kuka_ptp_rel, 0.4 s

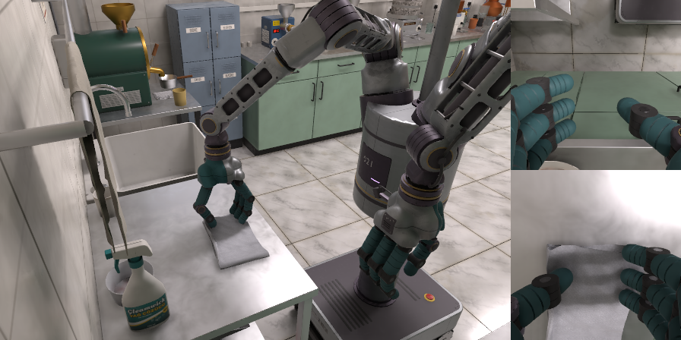R joints -39 82 -61 93 71 50 132, 707 -104 894, 0 10 -99, -100 -8 0, 67, tips 0 -48 232, 37 48 235, 0 48 234, -37 48 234. L joints 42 25 16 130 -60 29 26, 448 423 1007, 0 0 -100, -100 0 0, 60, tips 0 45 232, 37 -43 235, 0 -43 235, -37 -43 235. Torso joints 257. Camera 1034 856 1695, -36 -78 -52, -91 42 0

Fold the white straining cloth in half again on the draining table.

R: PTP_REL {A1 0.12, A2 0.17, A3 0.23, A4 -0.05, A5 0.14, A6 -0.23, A7 -0.07}
R: GRIP(61.1)
R: SET_thumb({thumb_x 0.0, thumb_y -1.2, thumb_z 0.8})
R: SET_index({index_x 0.0, index_y -1.3, index_z 0.0})
R: SET_middle({middle_x 0.0, middle_y -1.2, middle_z 0.0})
R: SET_ring({ring_x 0.0, ring_y -1.2, ring_z 0.0})
